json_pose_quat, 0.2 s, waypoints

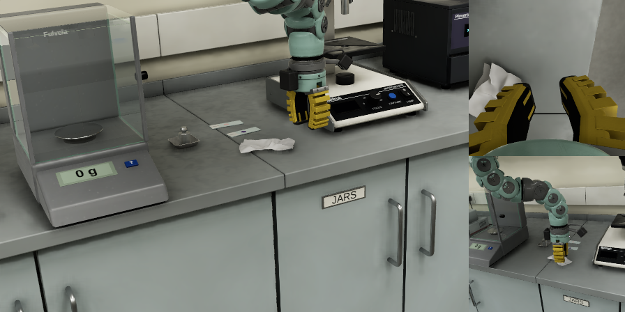R 273 -100 72, -2 1 -100, -98 -17 2, 28. Camera -857 555 496, 86 -37 -35, -42 -91 -6
{"arm": {"position": [0.273, -0.100, 0.072], "rotation": [0.002, 0.766, -0.642, -0.011], "gripper": 0.028}}

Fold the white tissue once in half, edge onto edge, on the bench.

{"arm": {"position": [0.268, -0.101, 0.073], "rotation": [0.003, 0.766, -0.642, -0.011], "gripper": 0.026}}
